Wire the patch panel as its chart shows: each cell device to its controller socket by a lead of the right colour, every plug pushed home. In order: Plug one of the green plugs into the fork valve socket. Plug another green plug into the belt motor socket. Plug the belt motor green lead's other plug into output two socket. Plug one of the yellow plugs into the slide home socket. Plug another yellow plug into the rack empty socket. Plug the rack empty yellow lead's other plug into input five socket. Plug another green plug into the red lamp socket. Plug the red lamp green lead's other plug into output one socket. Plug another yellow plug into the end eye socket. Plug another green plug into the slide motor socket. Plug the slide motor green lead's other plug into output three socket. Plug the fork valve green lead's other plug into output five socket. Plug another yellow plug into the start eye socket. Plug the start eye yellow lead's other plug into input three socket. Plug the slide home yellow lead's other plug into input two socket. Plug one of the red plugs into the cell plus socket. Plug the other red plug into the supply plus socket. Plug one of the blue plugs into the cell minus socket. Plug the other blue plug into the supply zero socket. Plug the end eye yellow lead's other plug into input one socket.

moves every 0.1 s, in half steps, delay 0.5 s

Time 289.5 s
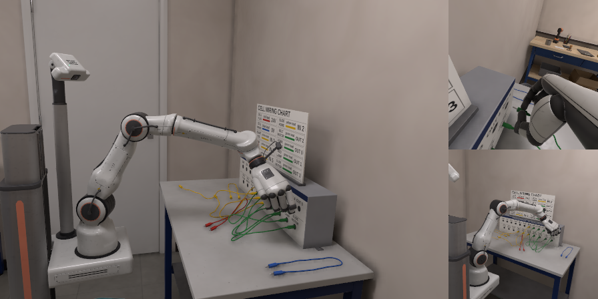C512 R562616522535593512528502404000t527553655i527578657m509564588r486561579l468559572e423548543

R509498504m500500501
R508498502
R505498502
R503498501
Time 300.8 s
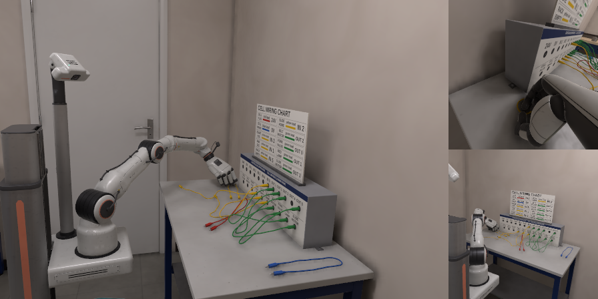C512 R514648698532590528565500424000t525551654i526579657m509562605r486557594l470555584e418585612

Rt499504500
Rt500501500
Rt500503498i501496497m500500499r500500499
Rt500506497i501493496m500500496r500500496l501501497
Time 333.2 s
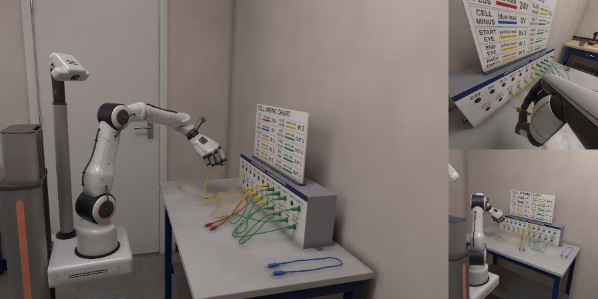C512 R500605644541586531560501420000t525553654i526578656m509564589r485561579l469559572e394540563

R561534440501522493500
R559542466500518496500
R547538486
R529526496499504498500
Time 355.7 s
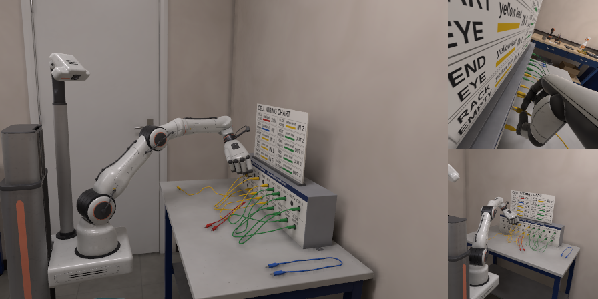C512 R534615631531595507522500402000t522553655i526578657m509564588r485562579l469560572e427565587

Rt503514493i503484490
Rt504516492i503483489
Rt503518491i501481488
Rt504520489i499480486
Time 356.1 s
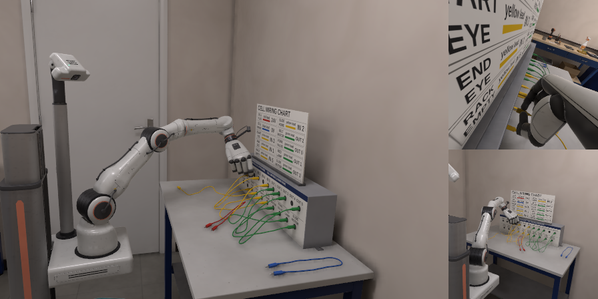C512 R535616631531595507522500402000t521553655i526578657m509564589r485562579l469560572e428566588

hold
Ri503479486
R502496499500504500500t505520490
R507496501500506500500
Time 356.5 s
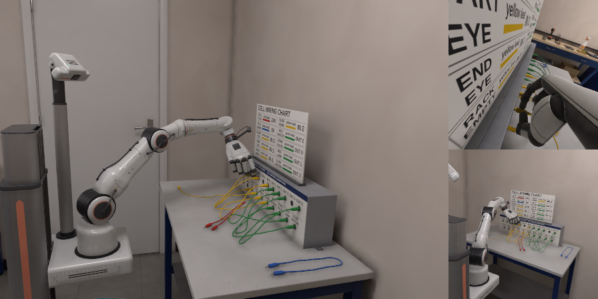C512 R536616631531595507522500402000t521553655i529577657m509564589r485561580l469560572e428566588

R511498503500506500500t505518491i503481487r500500499
R513498502502506499500t506519490
R512498501t506520490i504479486
R513498502
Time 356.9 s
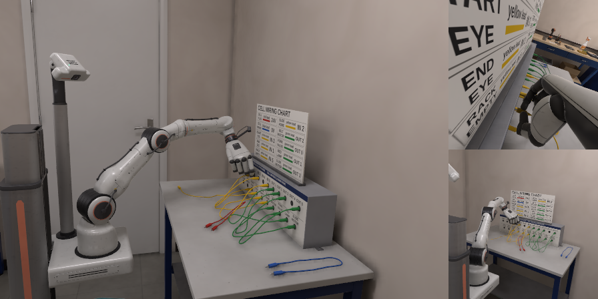C512 R536616631531595507521500402000t521553654i527577657m509564589r485561580l469559572e429567589

R513498502
R510498502
Rt508520489i505480487
hold
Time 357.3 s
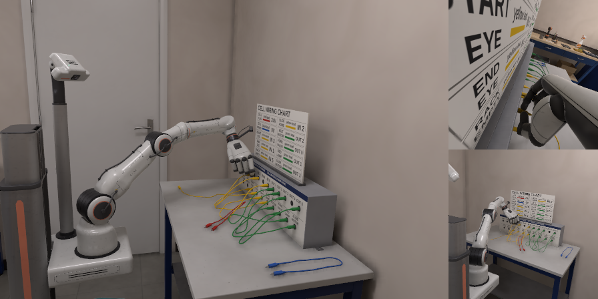C512 R537616632531595506516500401000t520554654i527578657m509564589r485561579l469559572e432572591

hold
R504498500t505514493i503485491
R502498499t502504498i501495498
R501498497498500501500t500499500i500501500l500500501
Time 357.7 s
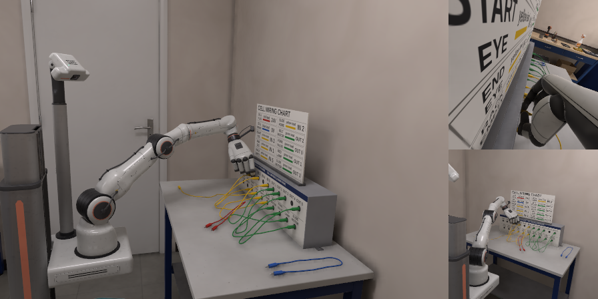C512 R538615632531595506516501401000t519554654i526578657m509564589r486561579l469559572e433574592

R498498496t500498500i500501500l500500501
R491500496500496500500t500498500i500502500l501500500
R483500493500492500500t500497500i500502500l501500500
R476498490501492497500t501494500i499507499m500499503r500499502l501499502
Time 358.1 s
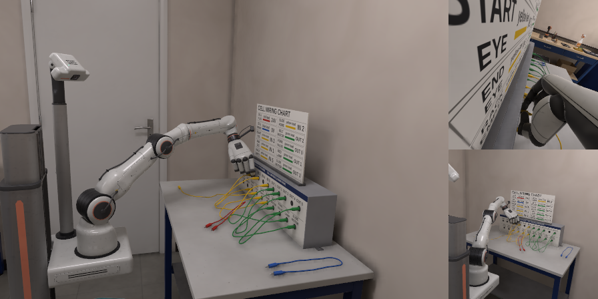C512 R538615632532595506516500401000t519554654i526579658m509564589r486561579l469559572e433573591

R474498489501492497500t503495501m500498509r500498506l501497504
R476496490501492497500t504498500i500503499m500497511r501495507l501497508
R484498491502494499500m500499510r500498508l501499505
R490498494t502500500i500499500m500500507l501500503
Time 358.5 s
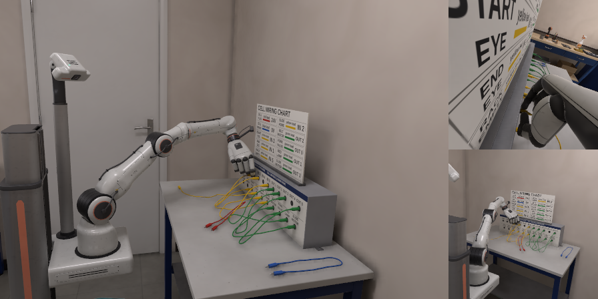C512 R537616632532595506519500402000t519552654i526582658m509564589r486561579l468559572e430569590

R493498495500498500500m500500503r500501505l501500502
Rm499500503r500500503l500500502
Rr500500503l500500502
Rr500499502l500500502
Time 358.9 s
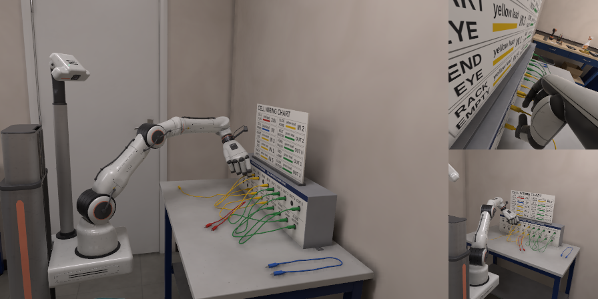C512 R532616631533594509525500403006t523547654i525587657m509561600r486557587l469556579e423560584

Rm500501501l501500502
R498496496t501498500i500502500r500500501
R494486494502500499500l501499502
R488472490504500498500
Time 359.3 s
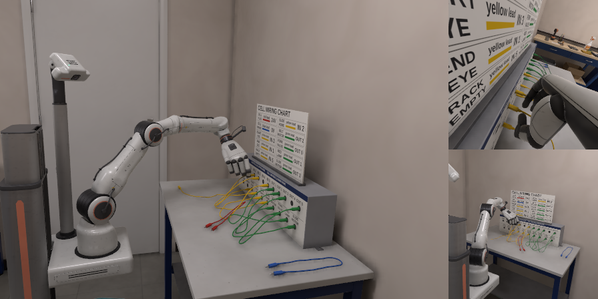C512 R531616630533594509526500403006t524547654i525587657m509561605r486558593l469556582e422559584

R475456479505504497500
R465446464507510496500
R457452446512522496500
R455466433512532498500
R458480434512534501500
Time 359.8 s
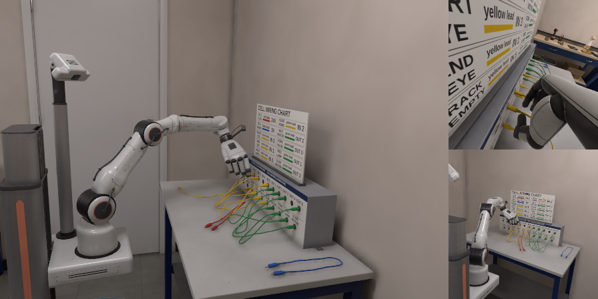C512 R530613629534594510526501403009t525545654i525588657m509562606r486557594l470555585e421557582

R460488438512536501500
R462492438512538501500
R464494442510538502500
R467498447508536502500
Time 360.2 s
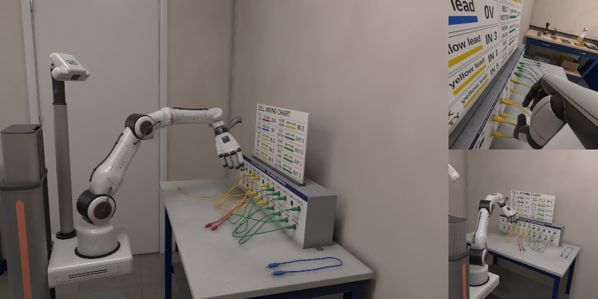C512 R522603619539591512511508401009t525545654i525589657m509562606r486557594l470555585e413549574

R468500449507538501500
R468500449507538501500
R469500451507538501500
R473504453505538502500
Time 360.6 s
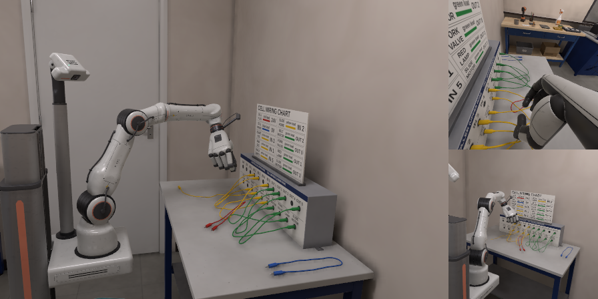C512 R514601606542590510484518403009t525545654i525589657m509562606r486557594l470555585e409545567

R471508454504538503500
R474514455504538503500
R476516459505538504500
R477522460501538506500
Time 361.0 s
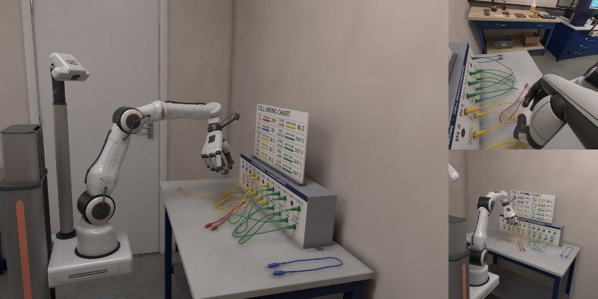C512 R507601595545589504458525413009t525545654i525589657m509562606r486557594l470555585e406543562

R477528462499538507500
R479532466498538508500
R482534467498536508500
R484540470496536509500
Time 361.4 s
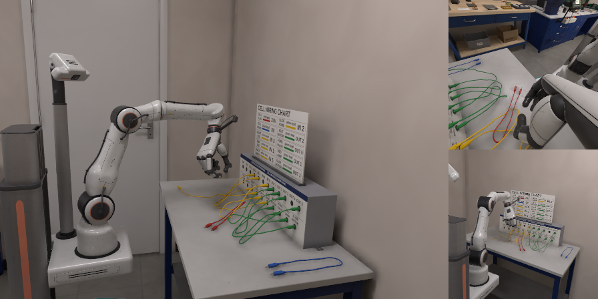C512 R502603586544590495438527427009t525545654i525589657m509562606r486557594l470555585e406542560

R485544472494536510500
R487546475494536510500
R487548475492536511500
R489550474493534513500
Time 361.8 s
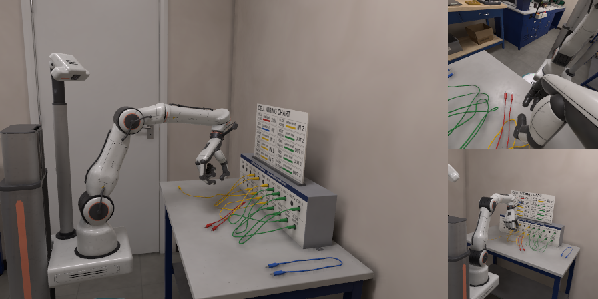C512 R497611577536592482416523450009t525545654i525589657m509562606r486557594l470555585e410543559

R489552474491534514500
R490552473491532514500
R493550474492526511500
R495536478496516509500
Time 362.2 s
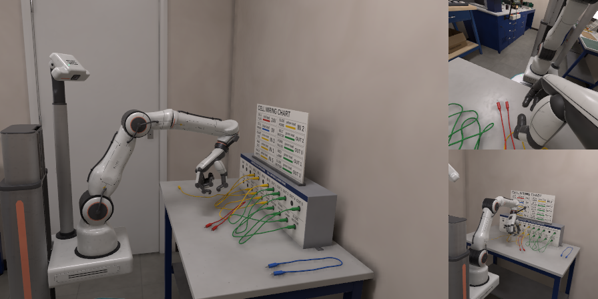C512 R493621571522593469404514475009t525545654i525589657m509562606r486557594l470555585e417547560

R495522487497508506500
R497510490499504503500
R497506495501502502500
R498502496
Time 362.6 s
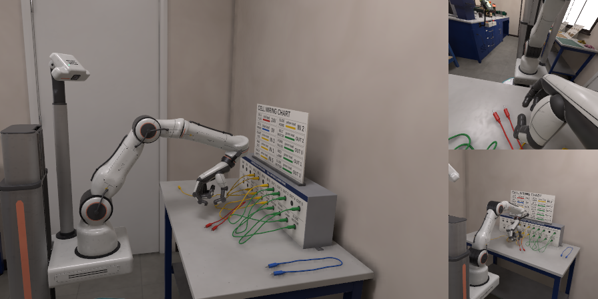C512 R491633564504591460400504498009t525545654i525589657m509562606r486557594l470555585e427552560

hold
hold
R499506489
R499516478
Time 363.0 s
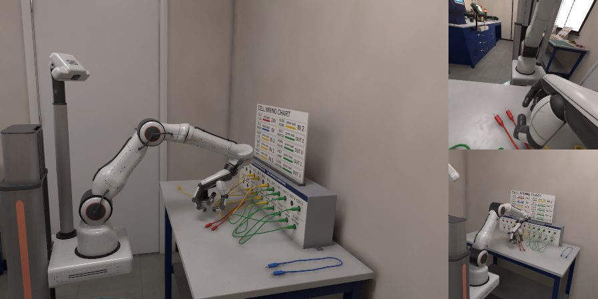C512 R490636562499591458400500503009t525545654i525589657m509562606r486557594l470555585e430554560

R500528466
R500534462
R502534470500500500500
R499530482
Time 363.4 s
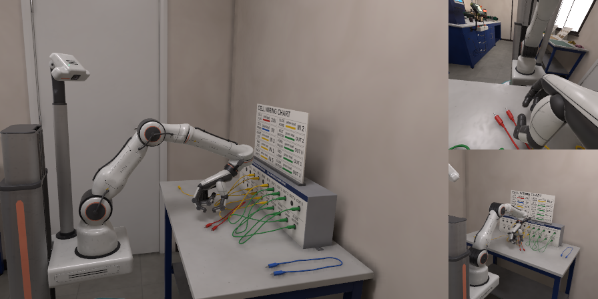C512 R490637561499591458400500502009t525545654i525589657m509562606r486557594l470555585e430554560

R498524492499500498500
R498516496
hold
hold
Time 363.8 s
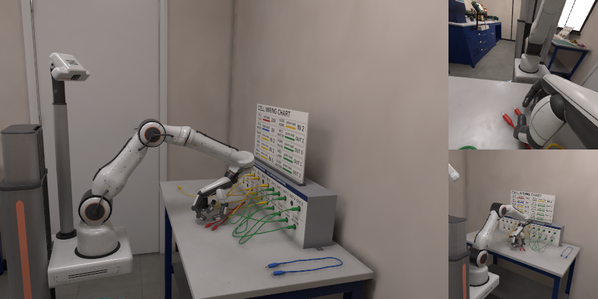C512 R490644555499591458400500503009t525545654i525589657m509562606r486557594l470555585e431554558

Rt499503501i499498501
Rt499505501i500496501
Ri500495500
R499504498t500503500i501495500
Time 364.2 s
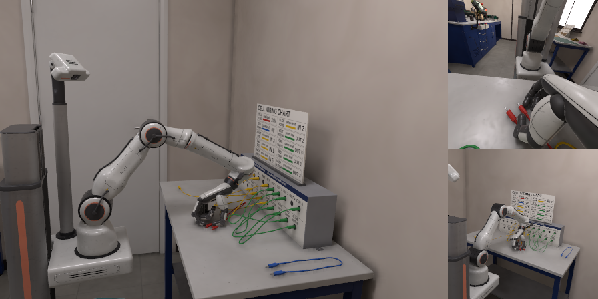C512 R490648553499590457400500503009t525545654i525588656m509562606r486557594l470555585e432555558

Rt499503500i500495500
Rt500498500i500499500
Rt500506497i501493496m500500498r500500498l500500498
Rt501515493i503485492m500499495r500500496l500500496
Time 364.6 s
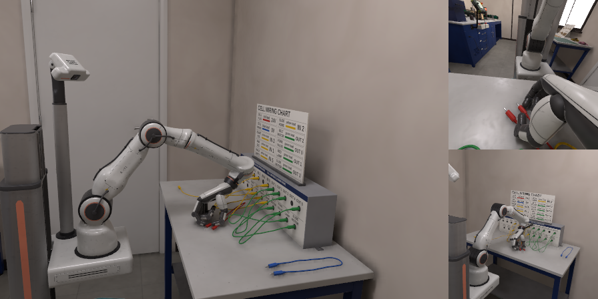C512 R490648553499591458400501503003t525549655i525585657m509562606r486557594l470555585e432555558

Rt502520490i504481489r500500496l501501496
Rm500500495r500500496l501501496
Rt503519491i504482490m500500495r500500496l501501496
Rm500500496r500500496
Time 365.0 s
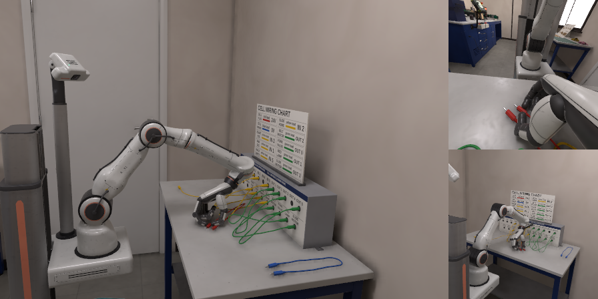C512 R490649553499591458400501503000t525550654i526581656m509562605r486557594l470555584e432555558

Rm500500496r500501496l500501497
R497500499m500500496r500501496l500501497
R497494499m500500496r499501496l500501497
R498486501t503520491i504481490m500501496r499501496l500501497
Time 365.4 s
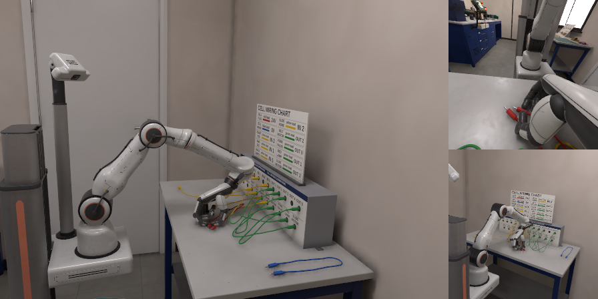C512 R490649553499591458400501503000t525553653i526579655m509561598r486557588l470556579e432555558

R499470503t503518491i504483490
R497458504500496500500t503514494i503486493m500501497r500502497l500501498
R495456507497484499500t502510496i502491495m500501497l500501498
R492458511494472501500t502511495i502490494m500502498r500502498l500501499
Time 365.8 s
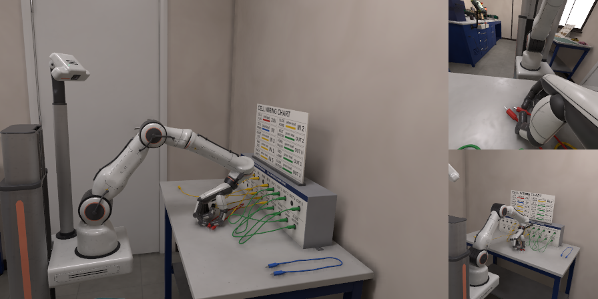C512 R490648553499591458400500503000t524553653i526579656m509561593r486558583l470558575e432555558

R491454516491466500500t502513494i502488493r499502499
R490448519493466499500t503515493i503486492m500501501
R488440524493464499500t503517491i503484490m500500501
R488436529492464498500t503519490i503482489r500501500
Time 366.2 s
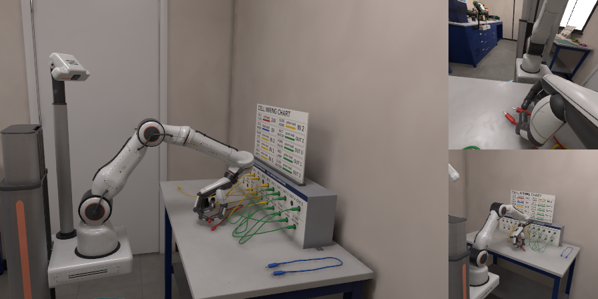C512 R490640554502591458400501497000t524553654i527578656m509563589r486560579l469559572e428553558

R488432536492466498500t503520489i499481488
R485428540492466498500t504520489
R484426542491466496500l501500501
R483424548490466494500
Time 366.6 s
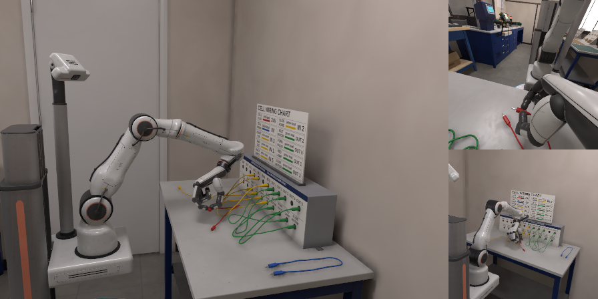C512 R489629559514588456405501470000t524553654i531578656m509564588r485561579l469560571e419548560

R485424556490466494500
R487430564489466492500
R487442577491466491500
R488454588494466492500
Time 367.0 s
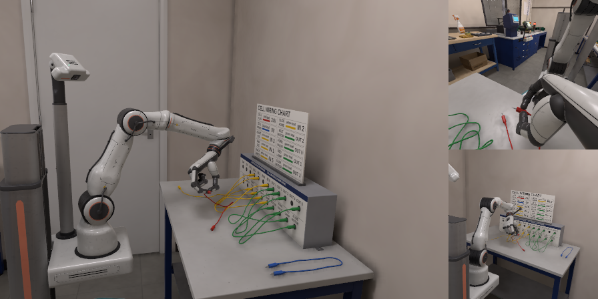C512 R487613567529586457416501446000t523554654i528578656m509564589r486562579l469560572e408543561

R492472595494468492500
R494486599496468493500
R497500599497468495500
R499506600497468495500
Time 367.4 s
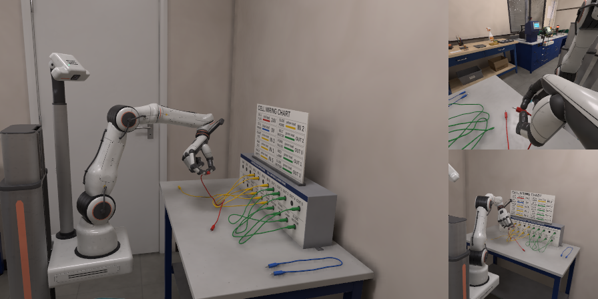C512 R484598582545581462434501425000t523554654i528578656m509564589r486562579l469560572e401542563

R503514598500468496500
R507520598502468495500t506520489
R516526594503470496500
R526534591501470497500
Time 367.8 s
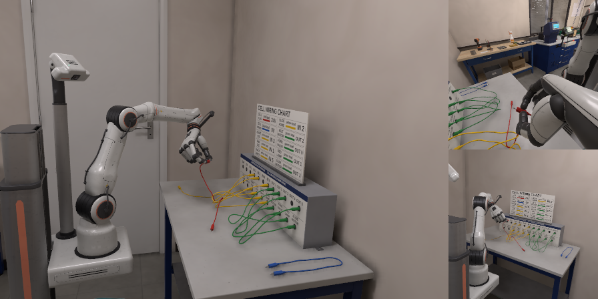C512 R484593602555578470451501413000t523554654i528578656m509564589r486562579l469560572e400543568

R534544584501468497500
R540550574504468498500
R548556568504470498500
R551558561504470498500
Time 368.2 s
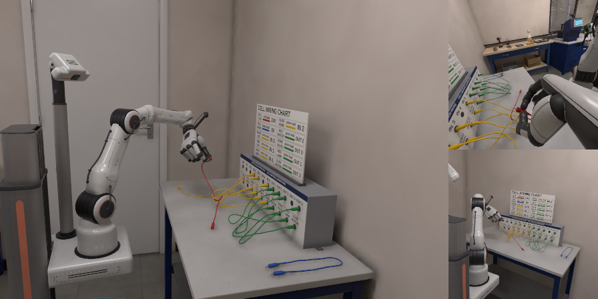C512 R486598627564575483474500403000t523553654i528577656m509564589r486562579l469560572e400548580

R554562555504470498500
R557564551505470497500
R558568548504470495500
R558568544504472495500
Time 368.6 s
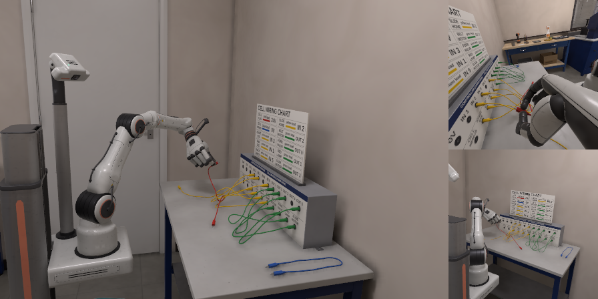C512 R495609645567574496495500400000t523553654i528577656m509564589r486562579l469560572e404554589

R552558533503480496500
R543546525504486498500
R528530514
R514516506
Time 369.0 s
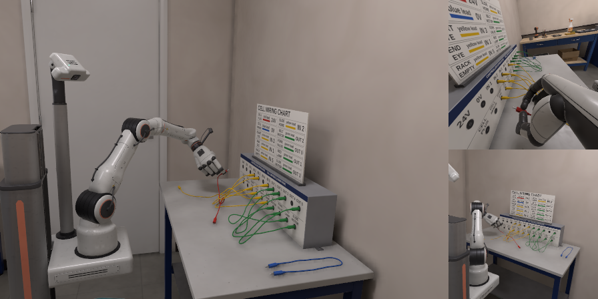C512 R508624658568573511515500401000t523553654i528577656m509564589r486562579l469560572e408559594

R508508502t506519490i501484491
R505504502t506515492i500488493m500500499l500500499
Rt505510495i499492496m500501498r500501498
Rt505509495i500493496m500500499r500500499
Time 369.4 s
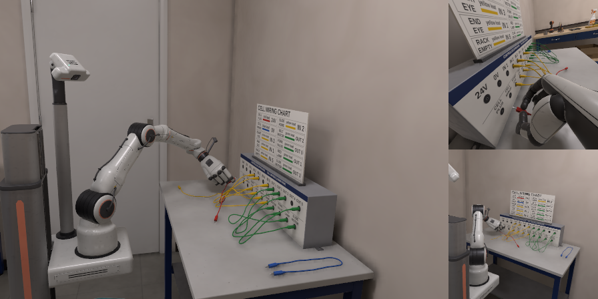C512 R517634664567572518525501403000t523553654i528577656m509564589r486562579l469560572e412564598

R499500498m500500501
Rl501500501
hold
hold
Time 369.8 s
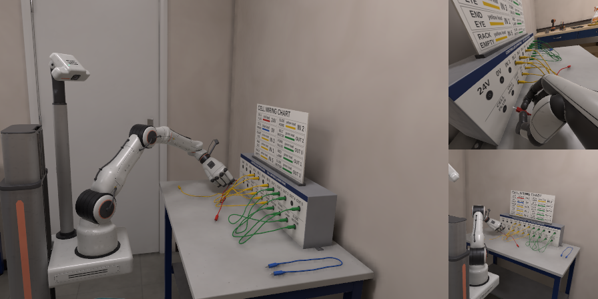C512 R519636665567571519526501403000t524553654i526578656m509565588r486562578l468560571e413565598

R502496499497498511500
R504494500493498522500
R506494499494500526500t503511494i502491495r499500501
R506494499494500526500t502509495i501493496
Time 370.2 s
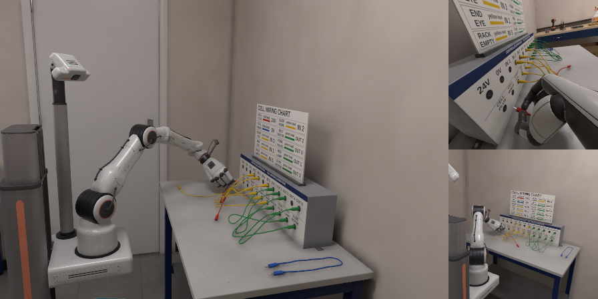C512 R519636665567571519526501403000t526553654i526578656m509565588r486562578l469560572e413565598

R506494499494500523500t502510495i501492496
R504494500493500522500t502509496i501493497
R504496500493500522500t502511494i502491495
R509496500494498519500t502510495i502492496
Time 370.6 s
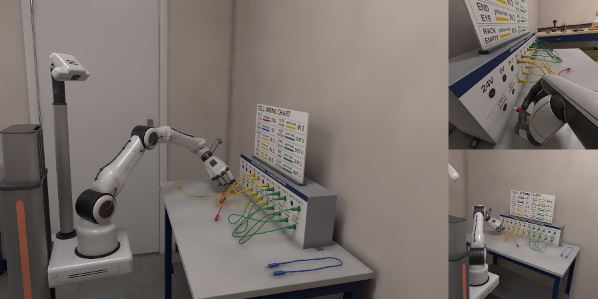C512 R519636665559579517527501404000t526553654i526578656m509565588r486562579l469560572e414566599

R509494500496498518500t502512494i502490495
R506494499496500518500t502510495i501491496r500500499
R506496499496500514500t502512494i501489494
R504500500497500511500t503514493i503487493
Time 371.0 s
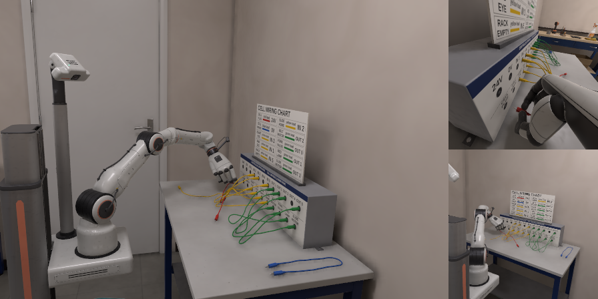C512 R519636665542590512526501403000t525553654i526578656m509565588r485561579l468560572e421575603

R507498501498500508500t503516491i503486491e525596525
R507500501499500503500t503518490i503484490e523602526
R504504498t503520489i503481489e512560514
hold
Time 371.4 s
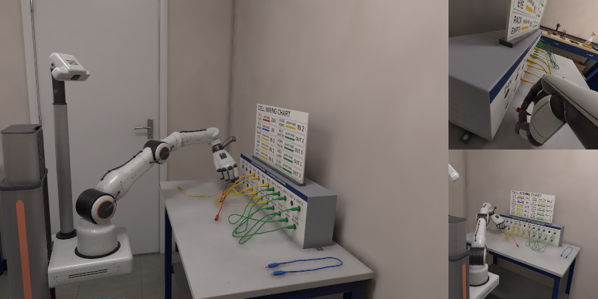C512 R520635665529595509527501404000t525553654i526578656m509565588r485561579l468560572e427587607

Rt503519490i503483490
Rt503514492i503487492m500500499r500501499l500500499
Rt502510495i502491495m500500498r500501498
Rt502509496i502492496m500500499r500501499
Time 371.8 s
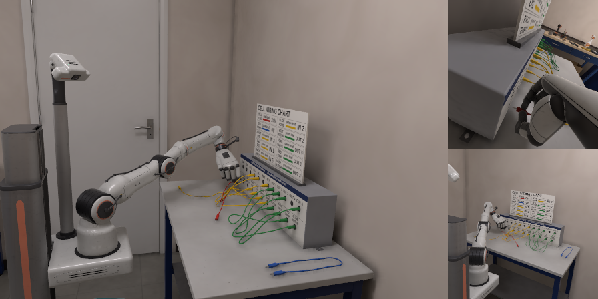C512 R521636666525596508527501404000t525553654i527578656m509565588r485561579l468560572e431604612

Ri501492496m500500501l501500500
R496496497t501509495r500500501l501500501e495474496
R491496496e484430483
R485498492t502510495i502491495
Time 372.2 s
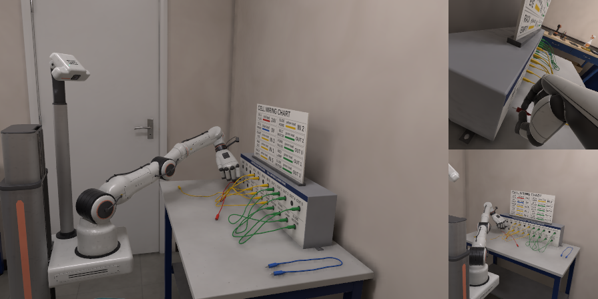C512 R521636666526596508527501404000t525553654i527578657m509565588r486562578l468560571e431604612

R483498493t502512494i502489494
R486496494501500497500t502515492i502486492
R491496496502500492500t502517490i502484490
R495498496506500486500t503515492i503486492
